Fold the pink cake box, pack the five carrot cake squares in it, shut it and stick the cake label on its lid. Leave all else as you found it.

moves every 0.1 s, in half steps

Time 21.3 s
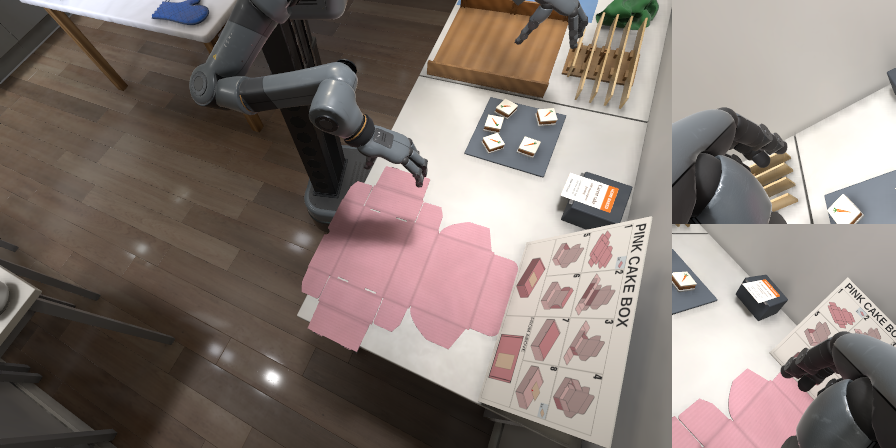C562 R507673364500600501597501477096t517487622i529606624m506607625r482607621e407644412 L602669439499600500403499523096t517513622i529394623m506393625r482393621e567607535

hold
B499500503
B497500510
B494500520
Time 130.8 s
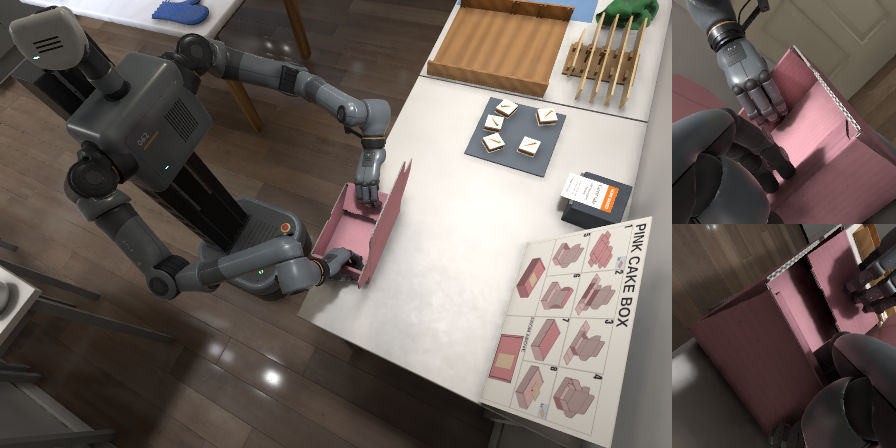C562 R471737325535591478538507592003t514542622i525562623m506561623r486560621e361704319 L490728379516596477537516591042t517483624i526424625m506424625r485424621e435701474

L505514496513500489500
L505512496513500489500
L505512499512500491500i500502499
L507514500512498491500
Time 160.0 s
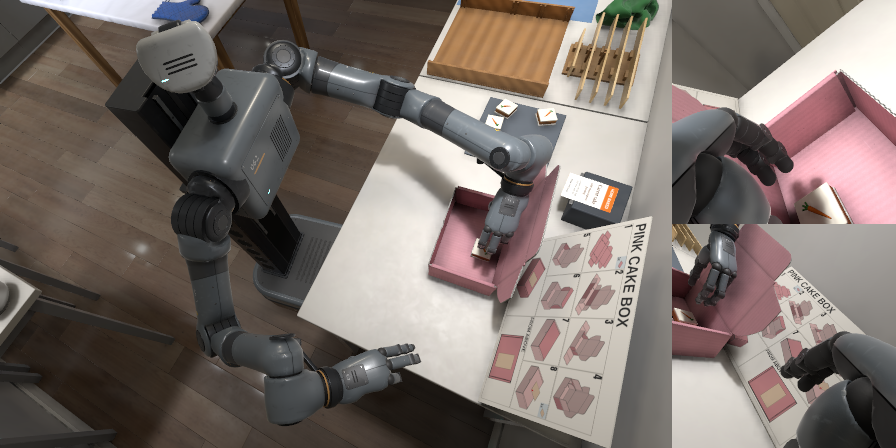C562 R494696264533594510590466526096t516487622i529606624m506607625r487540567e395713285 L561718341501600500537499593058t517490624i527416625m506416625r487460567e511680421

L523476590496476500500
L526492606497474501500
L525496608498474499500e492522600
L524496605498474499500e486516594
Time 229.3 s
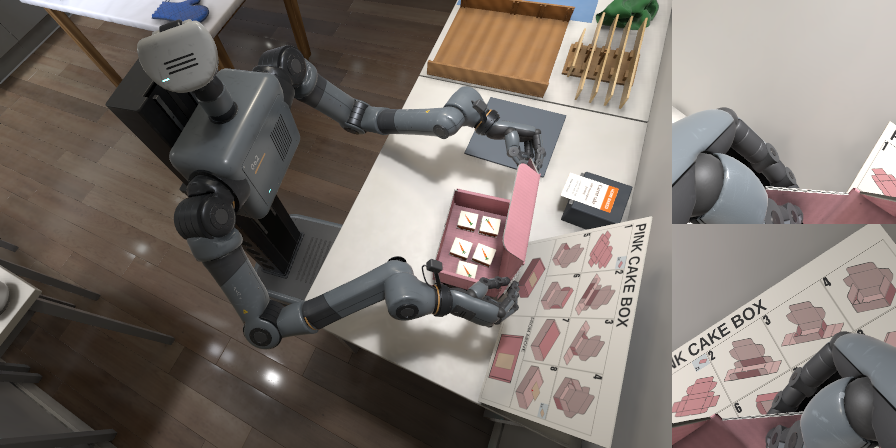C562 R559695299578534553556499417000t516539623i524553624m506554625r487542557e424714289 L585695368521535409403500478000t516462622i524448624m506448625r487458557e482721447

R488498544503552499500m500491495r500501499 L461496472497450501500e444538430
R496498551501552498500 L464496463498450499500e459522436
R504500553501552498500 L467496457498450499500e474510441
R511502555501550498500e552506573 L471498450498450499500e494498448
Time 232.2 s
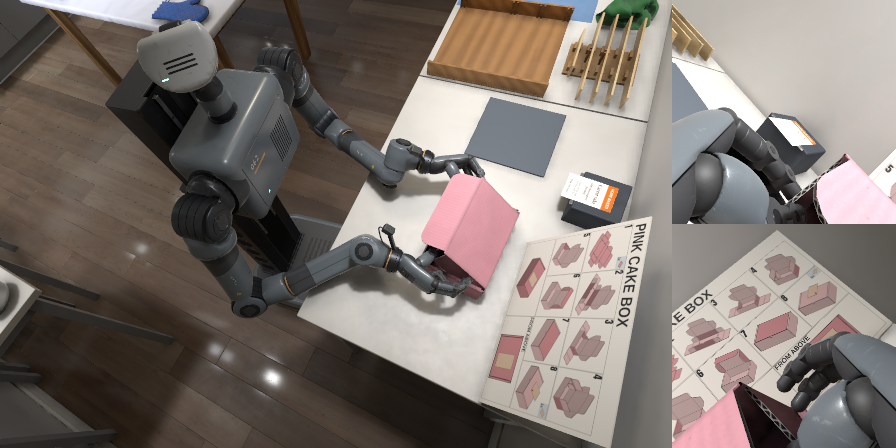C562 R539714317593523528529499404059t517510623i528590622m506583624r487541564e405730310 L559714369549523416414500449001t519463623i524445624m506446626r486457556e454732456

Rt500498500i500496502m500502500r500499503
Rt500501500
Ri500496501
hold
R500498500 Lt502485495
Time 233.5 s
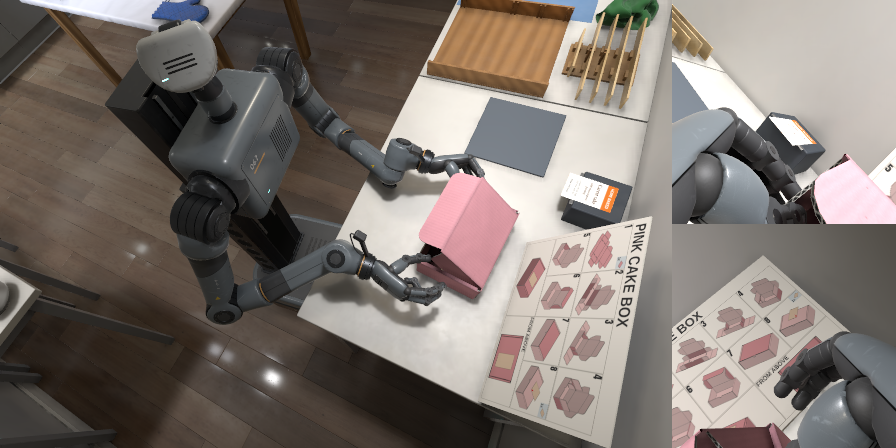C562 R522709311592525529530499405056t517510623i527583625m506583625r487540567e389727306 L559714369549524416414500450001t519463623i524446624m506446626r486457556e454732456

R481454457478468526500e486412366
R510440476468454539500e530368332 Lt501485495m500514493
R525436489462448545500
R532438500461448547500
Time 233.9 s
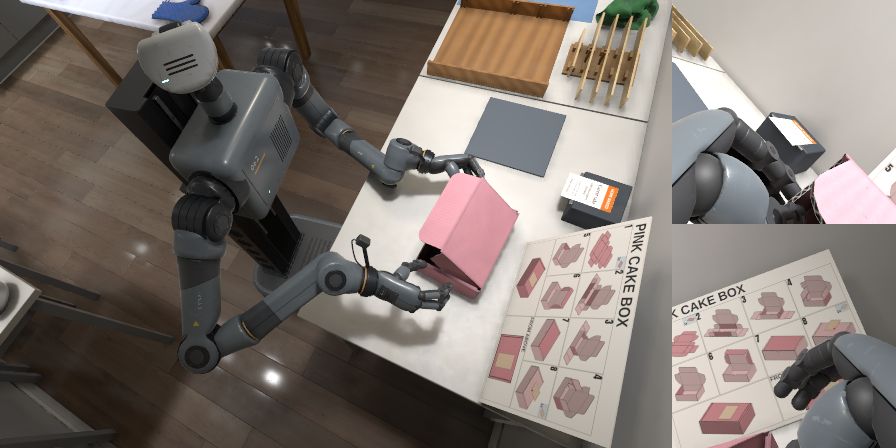C562 R524698307567558546562490422056t517510623i527583625m506583625r487540567e393701275 L559714369549524416414500450001t519464623i524446624m506447626r486457556e454732456

R533444510464450546500
R537454524466454542500
R545470554470460536500
R553488583476468530500 Lt501485495i500504499m500513492
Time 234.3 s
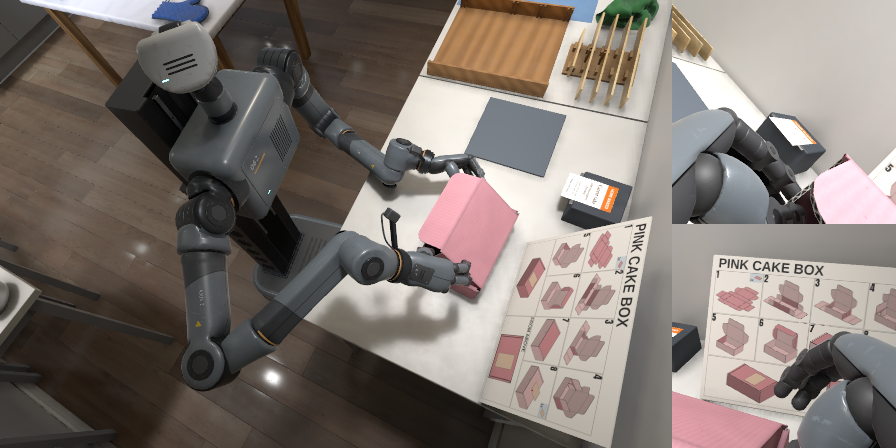C562 R531691316531583545585496448056t517510623i527583625m506583625r487540567e413675264 L559714369549524416414500450001t519464623i524446624m506447626r486457556e454732456

R557502596481474524500
R558506602483476520500
R557510603484478519500
R553514596486482515500
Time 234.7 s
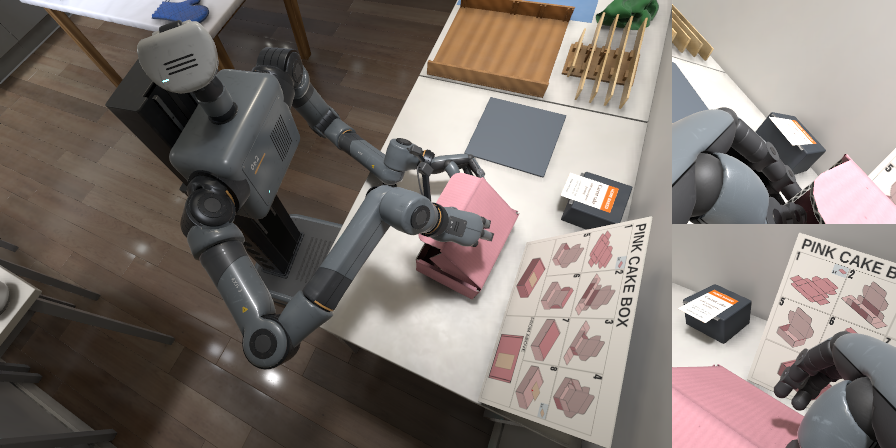C562 R543693337510592538593505464056t517510623i527583625m506583625r487540567e442675273 L559714369549524416414500450001t519464623i524446624m506447626r486457556e454732456

R542526583489488510500
R528528558
R512518528500498500500
R503506506
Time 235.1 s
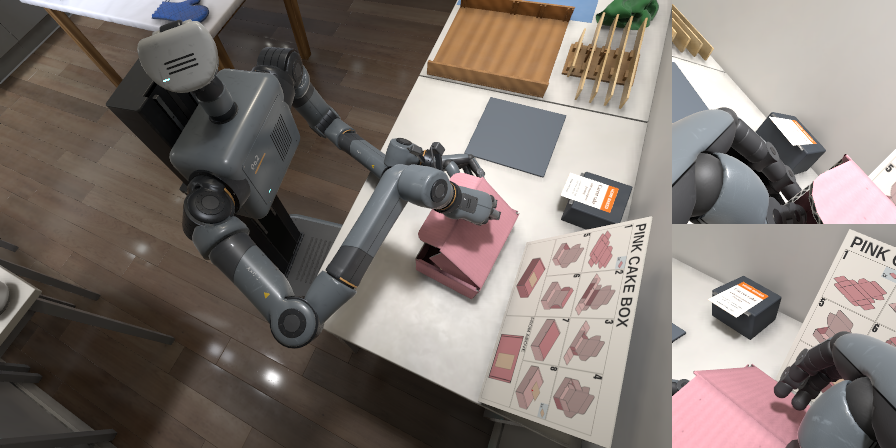C562 R548697348505594535594507468056t517510623i527583625m506583625r487540567e454676282 L559714369549524416414500450001t519464623i524446624m506447626r486457556e454732456

hold
Lt500485494i500503499
hold
R498502499500502500500 Lt500487496m500512494
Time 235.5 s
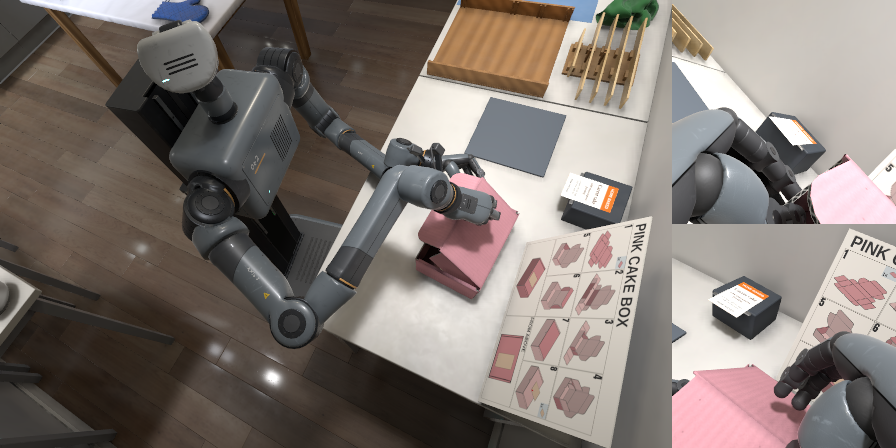C562 R548697348505593535594507468057t517510623i527583625m506583625r487540567e454676282 L559714369549524416414500450001t518464623i524446624m506447626r486457556e454732456

R483514509499522497500 Lt500495499i500501500m500505498
R467528520497546494500e502516508 L500498500t501500500i500499500m500499500
R470524519497538494500t499500500 L500496500t500501500i500499500
R488510509499516497500 Lt500501500i500498500m500498500
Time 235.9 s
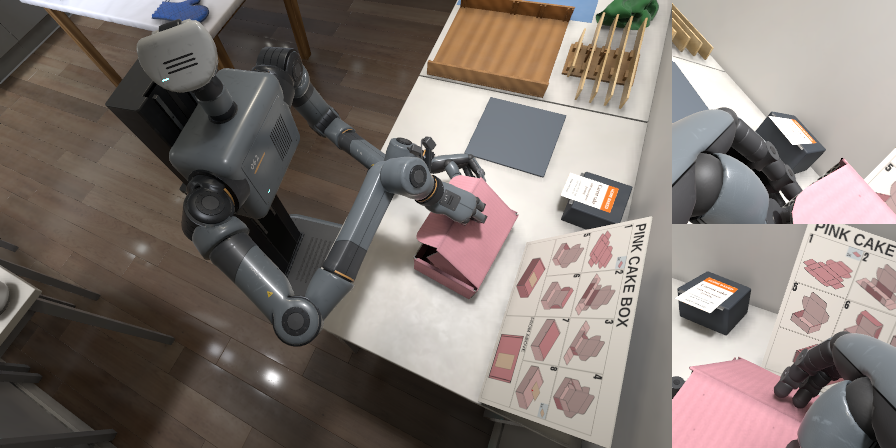C562 R543701350516593532585503447058t517510623i527583625m506586625r487540567e454679283 L559714369548524416413500450004t518466624i524445624m506446626r486457556e454732457

Rm500497500 L501496498t501501500i500497500m500497500
Rm500496500 L501496498t501504500i501495500m500495500
Rm500496500 L500496500t500511500i501489500m500487499r500501504
Rm500496500 L498496503t499515500i501485500m500483499r500501505
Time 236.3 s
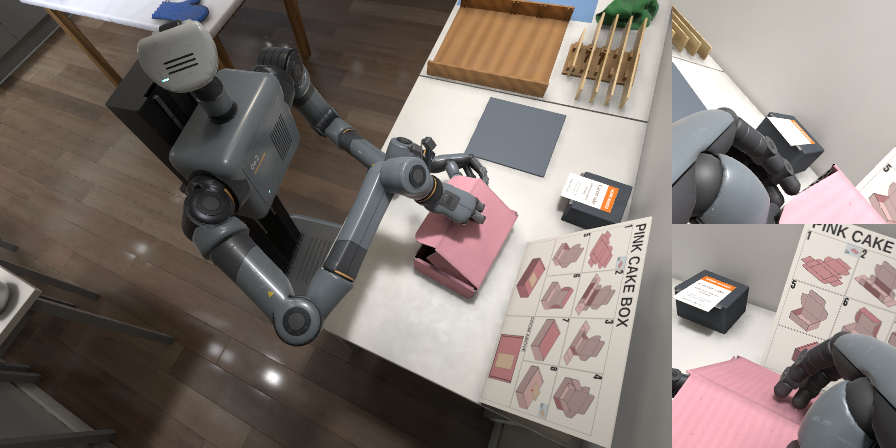C562 R544701350516593532584503446057t516510623i527583625m506585625r487540567e454679283 L559713369548524416413500450020t519473624i525437624m506437625r487458558e455731457

L482492531t498513500i501486500m500485499r500501505
R499502502m500496500 L460488567t499506500r500501505
R505500515t501501501 L471484592501502498500t499501500r500501505e459480581
R513500529m500497500 L502482594502504497500r500501504e484468586
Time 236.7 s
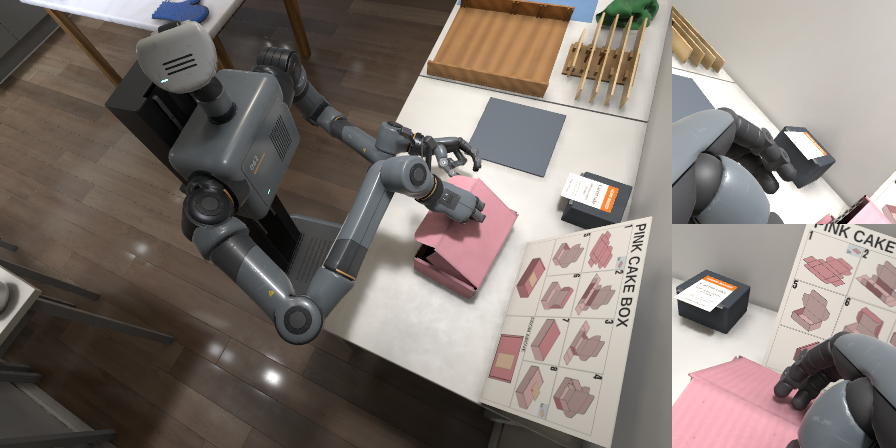C562 R544701352516593532584503446056t517510624i527583625m506583625r487540567e455679284 L554710384548524415413501451040t517482624i526426624m506425624r487459565e448729467

R524500535t501501500 L527490569512518484500
R525502533 L535500532525534466500
R516502521 L535506507531542456500
Rt500504500i500497500m500497500r500500498 L532506493532546454500
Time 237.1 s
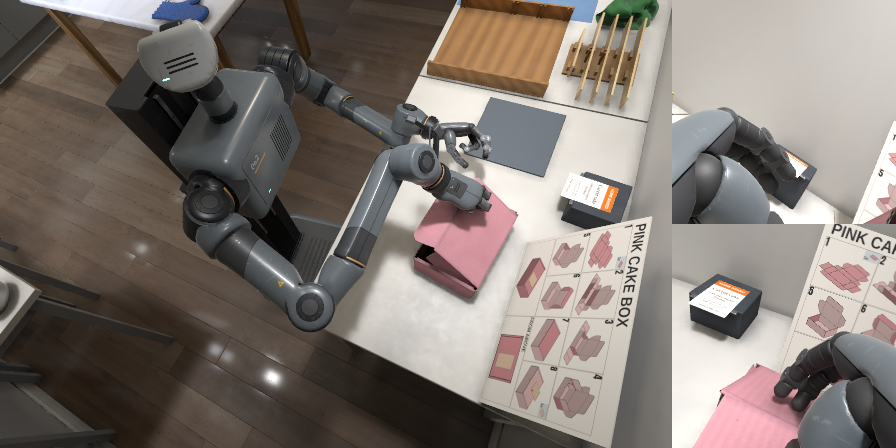C562 R548701357516594531584504446055t517511624i527583625m506582625r487540566e460679289 L560710389532529410408530477040t517481624i526425624m506425624r487459566e453721481

R499502502500500500500r500500497 L530506488532546454500
Rt500502500i500499500 L531506486532546454500
Rt499500500m500498500r500500497 L531506486533546452500
Rt500499500i500502500m500499500 L530506485532546454500
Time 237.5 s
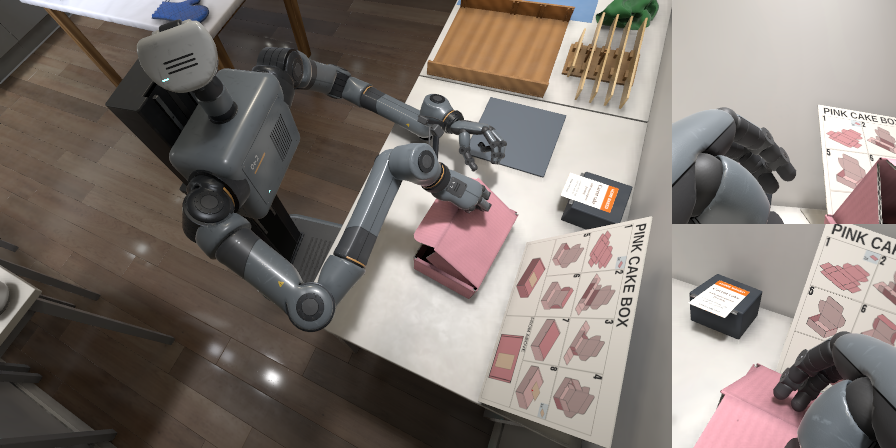C562 R548701357516594531584503446053t517512624i527581625m506582625r487540563e460679289 L566712386514543411424562518040t517481624i526425624m506425624r487459566e466716482

Rt500498500r500501499 L530506485532546454500
L530506485534546455500e584464471
Rt500498500r500500501 L529506482535546453500e587458463
Rr500500502 L527508481534546455500
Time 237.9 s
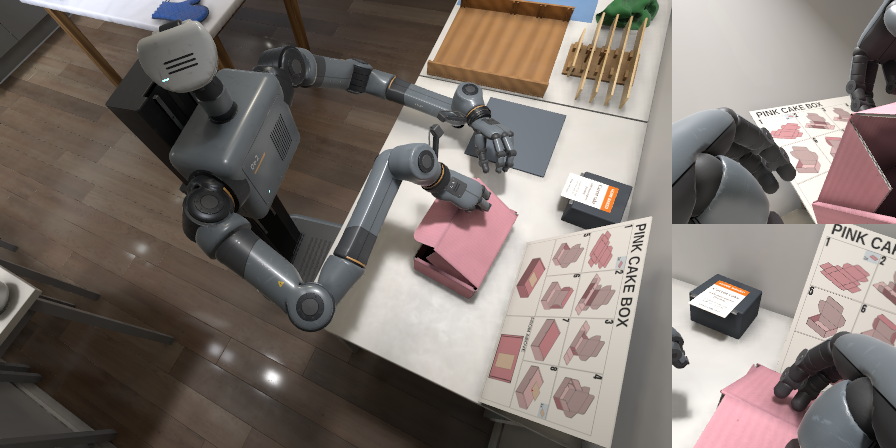C562 R548701357516594531584503446055t517510624i527582625m506582625r487541563e460679289 L571715383503561421461574556040t517481624i526425624m506425624r487459566e484708476

L522510478533546457500
Rt500499500 L514514469530544457500
R500500500i500501500r500500501 L494524455523530469500
L476536446511512486500
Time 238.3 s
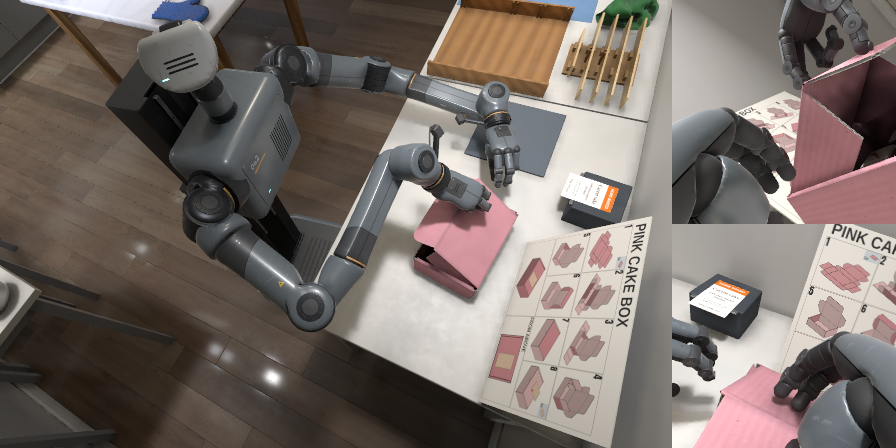C562 R548701357516594531584504446056t517509624i527583625m506582625r487541564e460679289 L572721376501575433498567575040t517481624i526425624m506425624r487459566e498699465

L475544460
Rt500501500 L488542481500500500500
Ri500499500 L497530494
Rt500502500m500499499r500500499 L499512497
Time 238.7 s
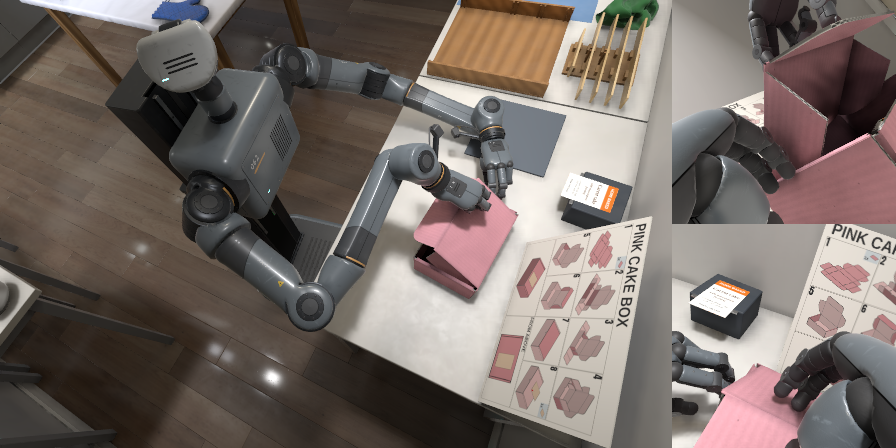C562 R548701358516594531584504446056t517510624i527583625m506582625r487541565e460679289 L569727372502574433499567574041t517481624i526423625m506425624r487459566e497703463

hold
Rt500501500 Li500504500
Rt499500500r500500499
Rt500499500 Li500505500
Ri500501500r500500501 Li499506500
R504502498
Li499507500
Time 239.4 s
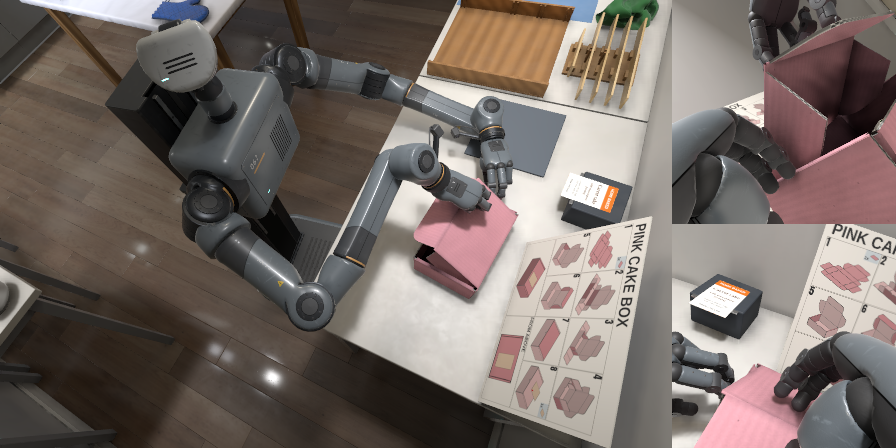C562 R548701358516594531584504446057t517509624i527583625m506582624r487541564e460679289 L569727372502574433498567574041t517481624i526423625m506425624r487459566e497703463

R501502498t500501500m500501501r500499503
Li499507499
Rt499502500
R501506498498502496500m500501500 Li499507499
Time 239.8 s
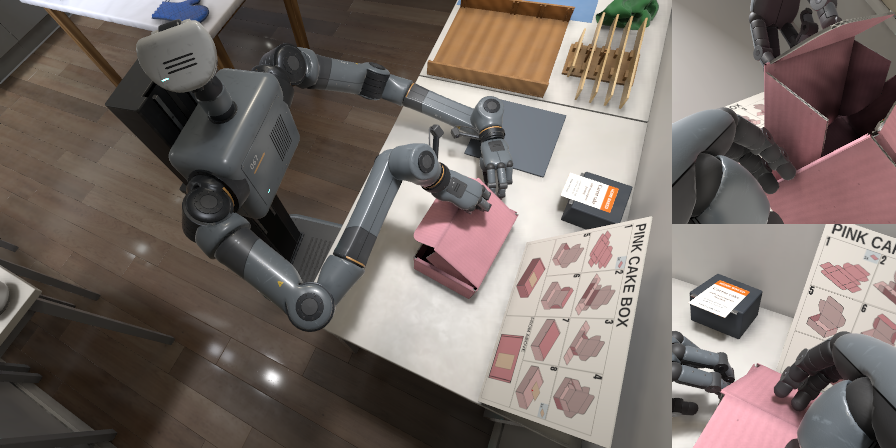C562 R548701357516594531584503446057t517509624i527583625m506583625r487540567e460679289 L569727372502574433498567574041t517481624i526424625m506425624r487459566e497703463

R500514496491508488500 Li499508499
R501522494484512479500
R503530490484512476500
R506536490485512477500t499502499
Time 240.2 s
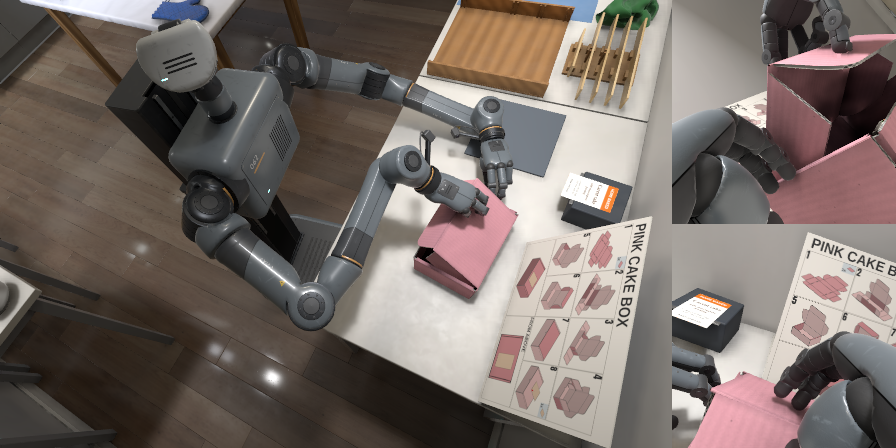C562 R549706356532593520579486440058t517509624i527583625m506584625r487540567e459681290 L569727372502574433498567574041t517481624i526424625m506425624r487459566e497703462

R507544488487510478500 Li499508498
R507550488486510480500e495518504
R501552494484510479500t499507500r500501501e499520509 Li499509498
R497542498487510478500t499509500e498522511
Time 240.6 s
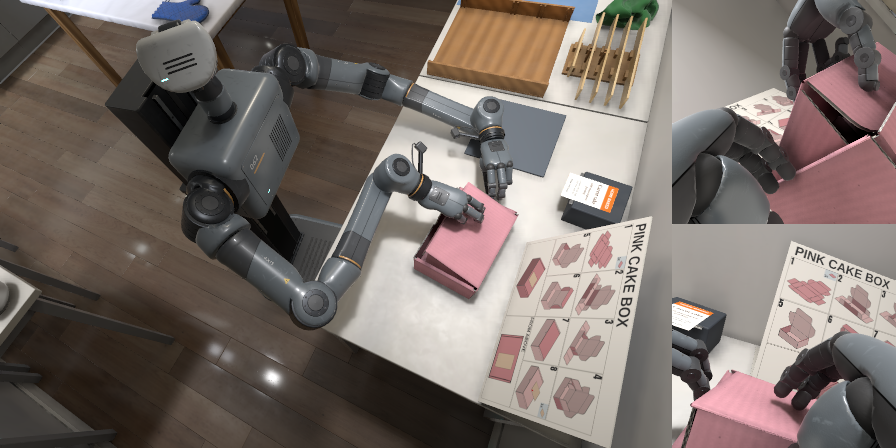C562 R549715355546588507571468437062t517505623i527583625m506584625r487540566e459685291 L569727372502574433498567574040t517481624i526424624m506425624r487459566e497703463

R498526499492506486500t499511501
Rt500512500r500500501 Li499509499
Rt500512500
R506504494t500512500
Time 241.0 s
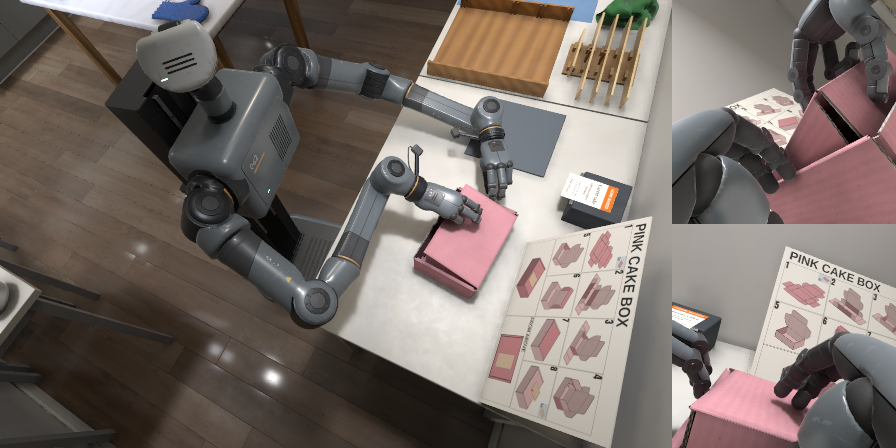C562 R548716355550586505569464437060t516507623i527583625m506584625r487541566e459687292 L569727372502574433498567574040t517481624i526425625m506425624r487459566e497703462

Rt500513500m500499500
R505504496501500503500r500499502 L502504501
R503500499503498511500t501513499 L513474510502498501500i499510499
R499498506506494522500t501513499m500498499 L526442520502492501500
